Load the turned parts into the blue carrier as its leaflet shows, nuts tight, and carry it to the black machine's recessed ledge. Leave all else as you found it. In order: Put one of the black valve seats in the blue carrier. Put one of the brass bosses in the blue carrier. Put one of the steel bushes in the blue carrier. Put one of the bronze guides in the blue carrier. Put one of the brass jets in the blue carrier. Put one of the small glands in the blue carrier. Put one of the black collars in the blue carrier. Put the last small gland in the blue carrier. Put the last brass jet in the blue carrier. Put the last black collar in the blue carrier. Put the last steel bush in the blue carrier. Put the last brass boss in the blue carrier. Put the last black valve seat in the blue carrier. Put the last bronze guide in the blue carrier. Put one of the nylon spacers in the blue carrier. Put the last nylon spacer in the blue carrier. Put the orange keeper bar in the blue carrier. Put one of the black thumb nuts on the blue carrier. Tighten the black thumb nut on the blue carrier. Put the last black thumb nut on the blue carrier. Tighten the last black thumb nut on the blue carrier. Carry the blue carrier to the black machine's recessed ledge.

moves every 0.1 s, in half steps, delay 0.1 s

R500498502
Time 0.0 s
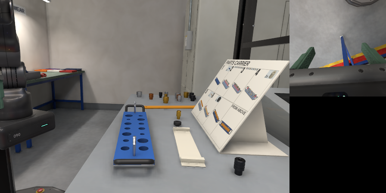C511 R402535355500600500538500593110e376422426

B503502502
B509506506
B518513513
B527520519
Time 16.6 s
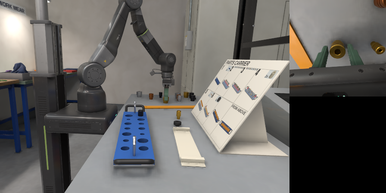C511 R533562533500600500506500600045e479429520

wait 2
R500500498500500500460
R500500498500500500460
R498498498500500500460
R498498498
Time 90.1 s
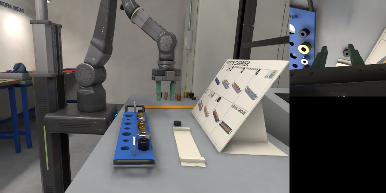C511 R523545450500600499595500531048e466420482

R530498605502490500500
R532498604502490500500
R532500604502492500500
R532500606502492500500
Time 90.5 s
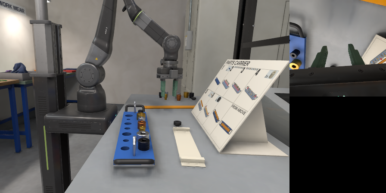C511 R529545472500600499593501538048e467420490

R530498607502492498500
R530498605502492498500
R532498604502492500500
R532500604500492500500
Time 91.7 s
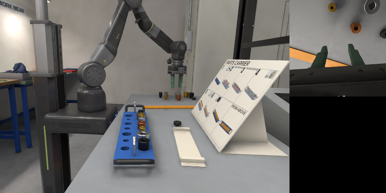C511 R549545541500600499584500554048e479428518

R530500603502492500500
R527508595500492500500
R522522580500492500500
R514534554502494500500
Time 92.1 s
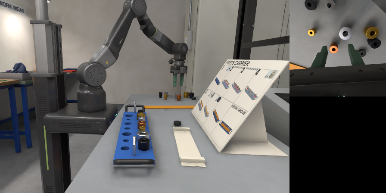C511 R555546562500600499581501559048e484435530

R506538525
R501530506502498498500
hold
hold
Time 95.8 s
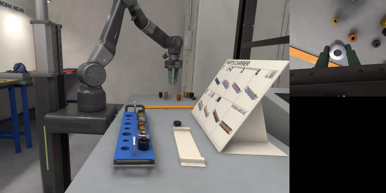C511 R542537543500600500579500561036e472425518

R441496404
R441498404
R441498404
R441498404
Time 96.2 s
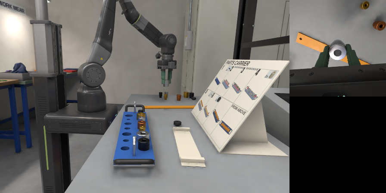C511 R530537522500600500579499562036e462420507

R443498405
R443498405
R443496405498498500500
R441496404
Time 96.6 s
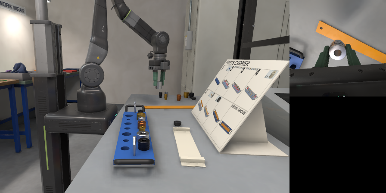C511 R518537502500600501578499562036e450416498

R441498404
R443498405
R443498405
R443498405
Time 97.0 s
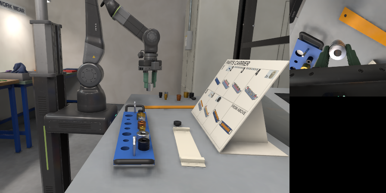C511 R505537481501600501578499563036e439415493

R443498403
R445498403498498502500
R445502405
R448520411
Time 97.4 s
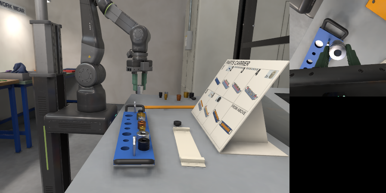C511 R493537461501600501577499563036e434415492

R452540420
R467560444
R483570470
R496562488
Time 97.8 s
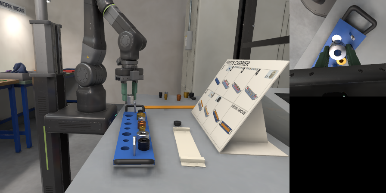C511 R484547447500600500577500563036e442415488

R502546498
R500524500
hold
hold
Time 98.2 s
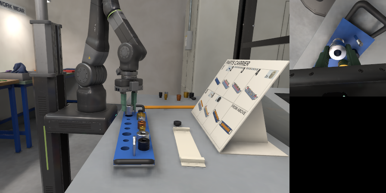C511 R484556446500600500577500563036e453417481

R500498502
hold
R503502504
R503504504
R501506504
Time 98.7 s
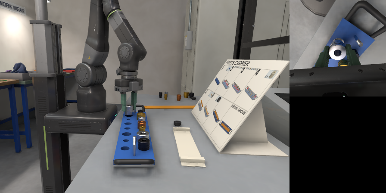C511 R484556446500600500577500563036e454417481

R500508502
R500510500
R500510500
R500510500
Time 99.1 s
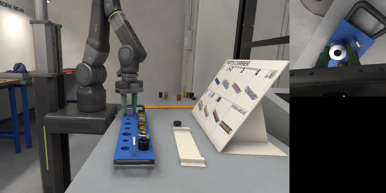C511 R484558446500600500577500563036e456418480

R498508502
R498508500
R500508500
hold
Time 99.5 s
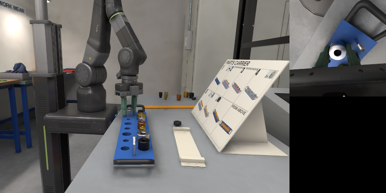C511 R484560446500600500577500563036e459419479

R500500502
hold
hold
R500498500
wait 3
R500500502500500500514
R500500502500500500509
hold
hold
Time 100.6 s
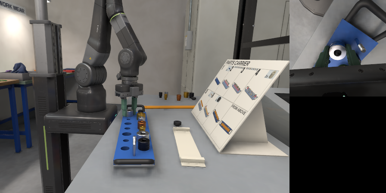C511 R484561446500600500577500563036e460419478

hold
hold
R498490500
R498468500
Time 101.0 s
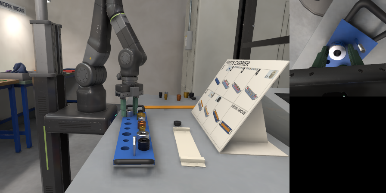C511 R485561446500600500577500563045e460419478

R501442504
R504420514500498498500
R513416530
R525434557500498500500
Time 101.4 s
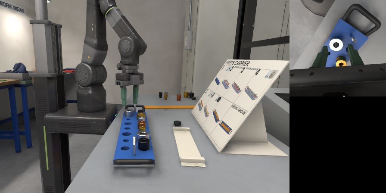C511 R485547448501600500577500564045e447416486

R538460579500496502500
R544482592
R545496598502496500500
R545500598502496500500
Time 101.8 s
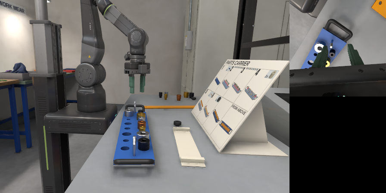C511 R492540462500600499576501565045e434415492

R547502598502496500500
R547502598
R545502598502498500500
R545502598502496500500
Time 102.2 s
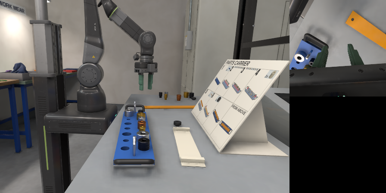C511 R503539486500600499574501567045e438415493

R545502598502496500500
R547502598502496500500
R547502598502496500500
R545502598502496500500
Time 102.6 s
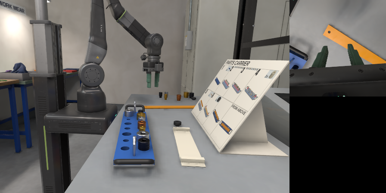C511 R511539504500600499572501569045e446416497

R545502598
R545502598502496500500
R545502598
R547502598502496500500
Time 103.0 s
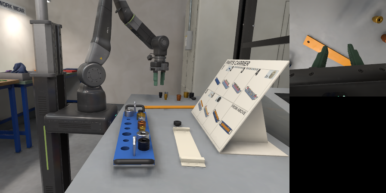C511 R522539528500600499570501571045e456418506

R545504596
R545512594502496500500
R539526583
R527546561502498500500
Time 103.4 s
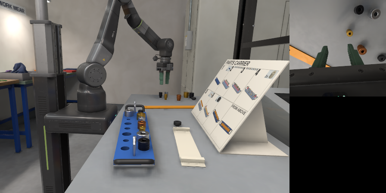C511 R532541549500600500568501573045e466423517

R516556536
R506552515
R503536506
R500516500
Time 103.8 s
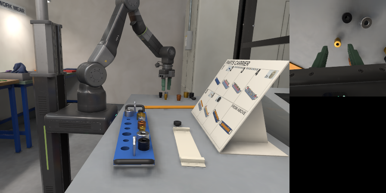C511 R535552556500600500568500573045e475429527

R498504498500498498500
hold
R498498498500500500500
hold
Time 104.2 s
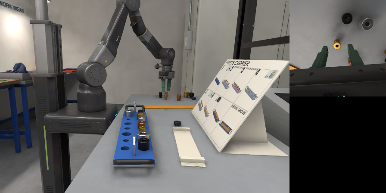C511 R535554556500600500567500574045e476430528

hold
R497520496
R497540494
R499544494
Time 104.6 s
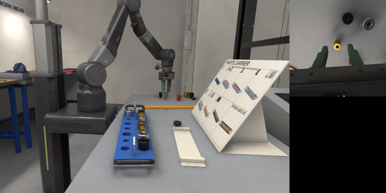C511 R535557556500600500568500574045e476431528

R500534498
R498518498
hold
hold
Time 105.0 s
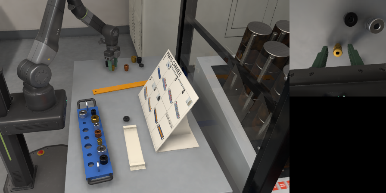C535 R454701609500600500549500587045e406572572

hold
R500498498500500500460
R500498498500500500460
R498498498500500500460
R498498498500500500460
R498498498500500500480
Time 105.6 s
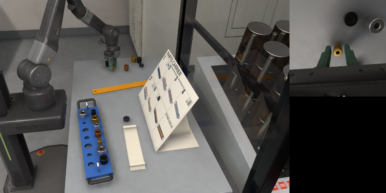C535 R454701609500600500549500587020e406572572

hold
R500494498
R500474498
R498446498
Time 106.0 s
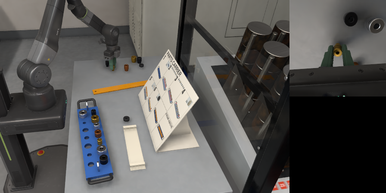C535 R454700609500600499549501587018e406572572

R497420492
R496406480
R492416451
R487440421
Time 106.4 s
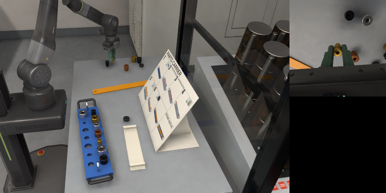C535 R453683606500600500548500587018e400565563

R482468402
R481488394500500500500
R481498390
R481500390
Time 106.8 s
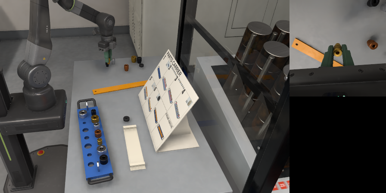C535 R450677585500600500548500587018e392558549

R481500392
R483500392
R483500392
R481498392
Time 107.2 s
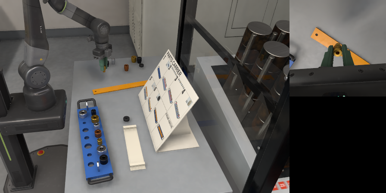C535 R446678562500600501548499587018e386555537

R481498390
R483500390
R483500392
R483500392
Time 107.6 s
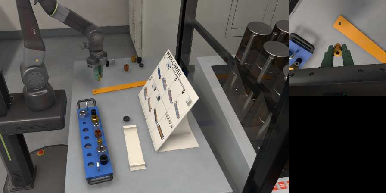C535 R443678538500600501549499587018e379554528

R483500392
R483500390
R483498390
R483498392
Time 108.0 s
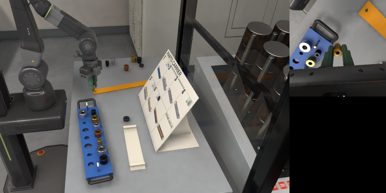C535 R439678515500600501549499587018e375553525

R483500392
R483502392
R485514394
R486528402
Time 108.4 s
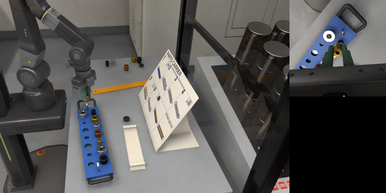C535 R435678492501600501549499587018e377553522

R490550427
R494564455
R498562480
R501546494
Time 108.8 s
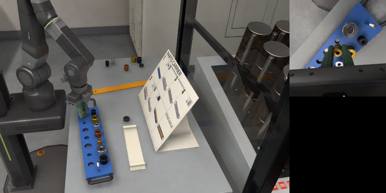C535 R433689479500600500549500587018e390555515

R500524500
hold
hold
hold
hold
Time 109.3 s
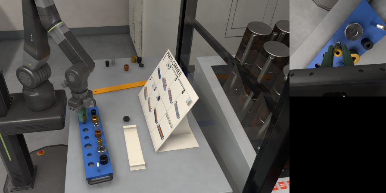C535 R433694478500600500548500587018e396557512

hold
R500500504
hold
R500500502
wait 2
R500500502
R500504502
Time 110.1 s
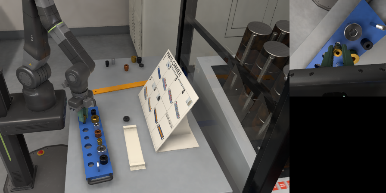C535 R433694479500600500549500587018e397557512

R500506502
R500508500
R500508500
R498510502
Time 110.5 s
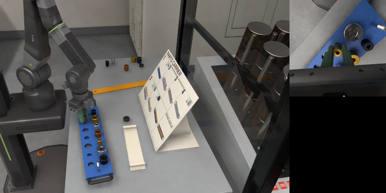C535 R433696479500600500548500587018e398558511

R498510502
R500510500
R500508500
R500508502
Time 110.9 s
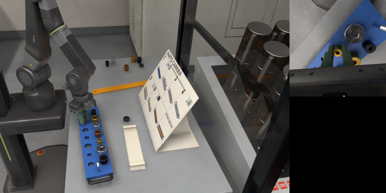C535 R433698479500600500549500587018e401559510

R498506502
hold
R500502500
hold
hold
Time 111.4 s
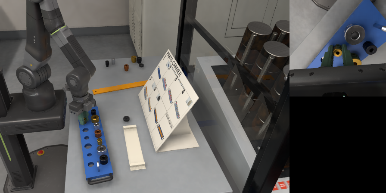C535 R433699479500600500549500587018e402559510

R500500500
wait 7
R500500502500500500523
hold
hold
hold
hold
hold
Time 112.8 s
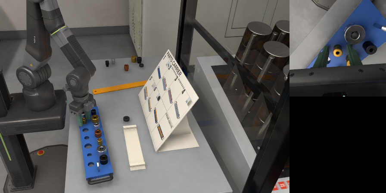C535 R433699479500600500549500587041e402559510

R498492500
R500472502
R501448508
R510430529
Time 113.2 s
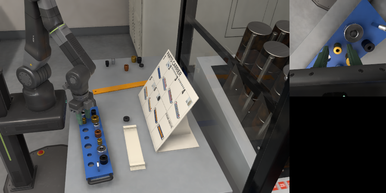C535 R434695479500600500549500587041e399558511

R520430552
R529454579
R536480595
R539494602
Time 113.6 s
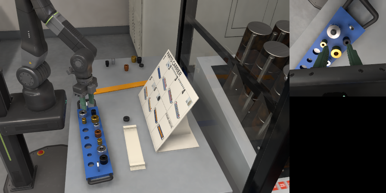C535 R438683492500600499549500587041e386554519

R541500604502498500500
R539502604
R539502604
R541502604
